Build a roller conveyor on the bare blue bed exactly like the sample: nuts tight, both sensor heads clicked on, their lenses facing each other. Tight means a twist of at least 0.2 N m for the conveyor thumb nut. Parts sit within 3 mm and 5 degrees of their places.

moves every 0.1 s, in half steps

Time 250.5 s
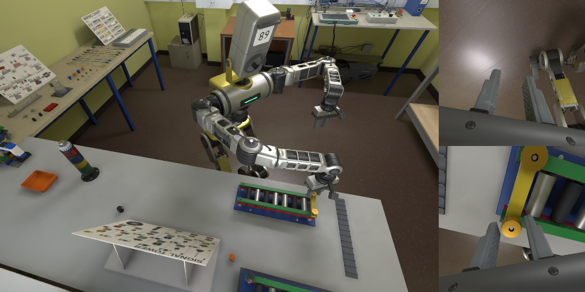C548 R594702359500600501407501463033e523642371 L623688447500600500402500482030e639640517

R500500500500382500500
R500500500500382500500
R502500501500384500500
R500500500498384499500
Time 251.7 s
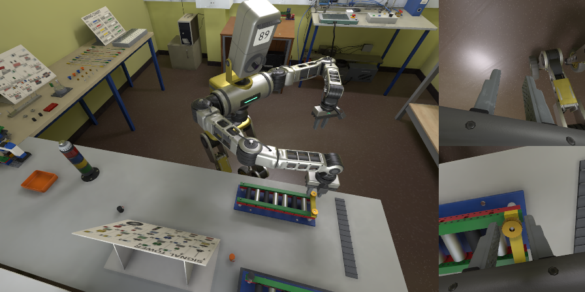C548 R594702359500600500600500493033e523643371 L623688447500600500402500482030e639640517

R500500500500382500500
R500500500500382500500
R500500500500384500500
R500500500500384500500
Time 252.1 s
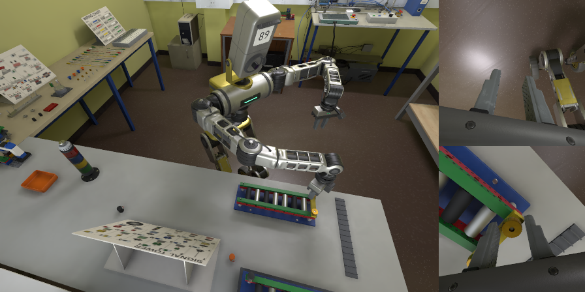C548 R594702359500600500568500574033e523643371 L623688447500600500402500482030e639640517

R500500500500392500500
R500500500500434500500
R500500500500478500500
R500500500498496499500
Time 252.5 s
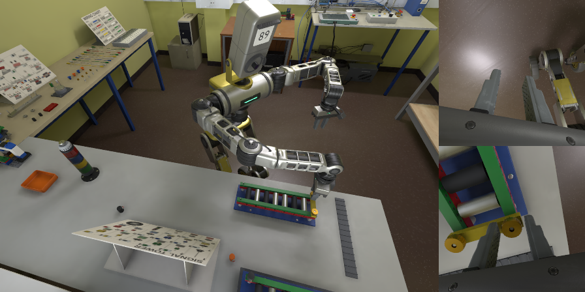C548 R594702359500600500532500595033e523643371 L623688447500600500402500482030e639640517

hold
hold
R500500500500500500466
hold
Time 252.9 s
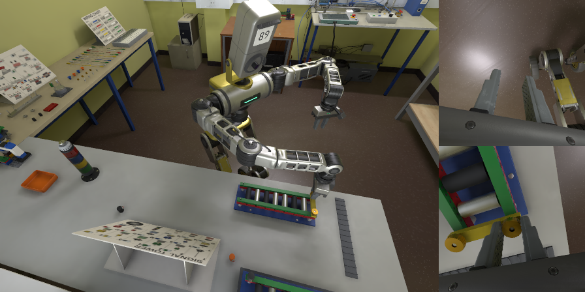C548 R594702359501600500532500595024e522643371 L623688447500600500402500482030e639640517

hold
hold
R500500500502508501500
R500500500502550501500
R500500500500594500500
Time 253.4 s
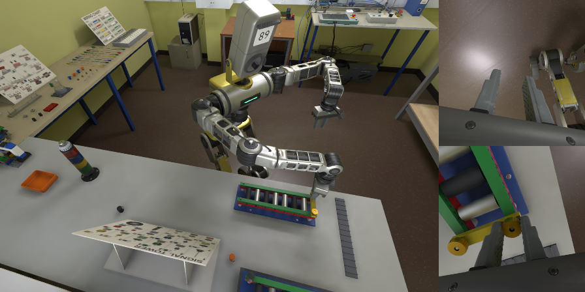C548 R594702359500600500547500588023e523643371 L623688447500600500402500482030e639640517

R500500500500612500500
R500500500500616500500
R500500500500618500500
R500500500501618498500
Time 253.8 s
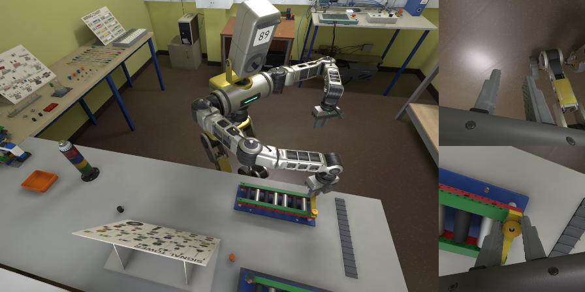C548 R594702359500600500598500520023e523643371 L623688447500600500402500482030e639640517

R500500500501616498500
R500500500500616500500
R500500500500618500500
R500500500500618500500
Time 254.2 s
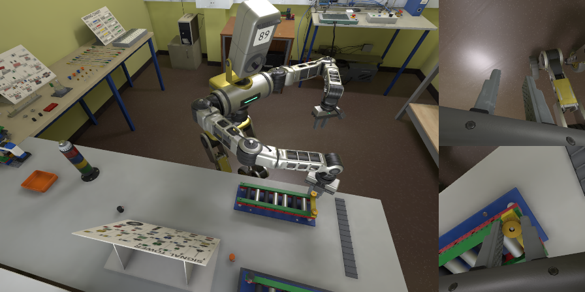C548 R594702359500600500583500445023e523643371 L623688447500600500402500482030e639640517

R500500500500616500500
R500500500501616498500
R500500500501616498500
R500500500500616500500
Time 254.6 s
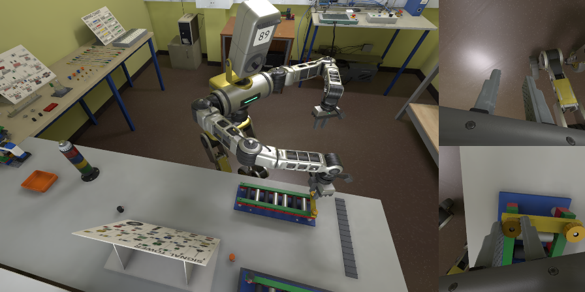C548 R594702359501600500498500400023e523643371 L623688447500600500402500482030e639640517

R500500500500618500500
R500500500500618500500
R500500500500616500500
R500500500500616500500e500492500
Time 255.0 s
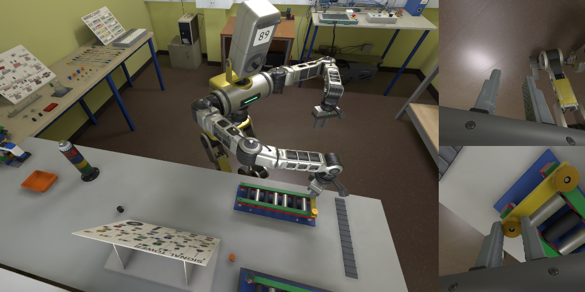C548 R594702359500600500420500439023e523643371 L623688447500600500402500482030e639640517

R500500500500616500500
R500500500501616498500
R500500500501618498500
R500500500500618500500
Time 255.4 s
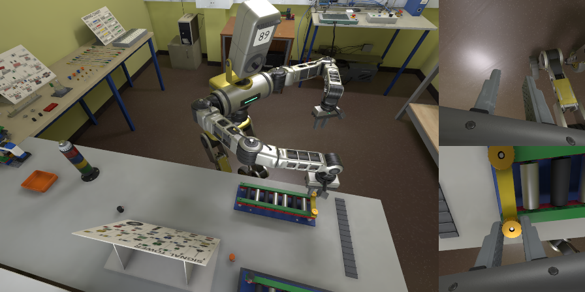C548 R594702359500600500401500513023e523642371 L623688447500600500402500482030e639640517

R500500500500616500500
R500500500501616498500
R500500500501618498500
R500500500500608500510
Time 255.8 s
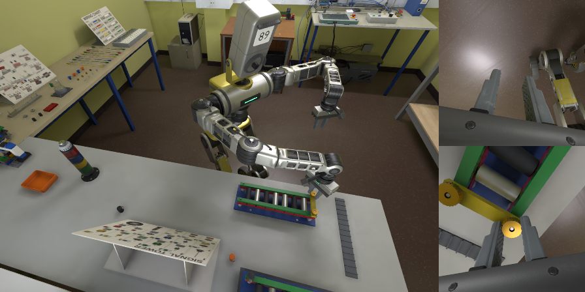C548 R594702359500600500458500591023e523642371 L623688447500600500402500482030e639640517

R500500500500566500500
R500500500500524500500
hold
hold
